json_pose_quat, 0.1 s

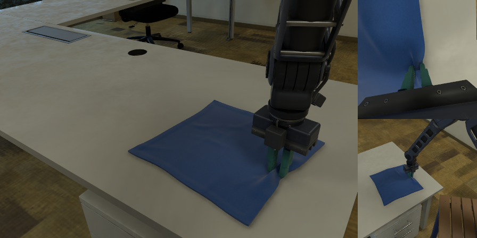R 519 511 15, 0 0 -100, 61 -79 0, 15. Camera 262 68 441, 11 84 -53, 99 -16 -4
{"arm": {"position": [0.519, 0.511, 0.015], "rotation": [0.002, -0.947, -0.322, -0.002], "gripper": 0.015}}

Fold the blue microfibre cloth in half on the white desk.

{"arm": {"position": [0.519, 0.510, 0.013], "rotation": [0.001, -0.947, -0.322, -0.002], "gripper": 0.013}}
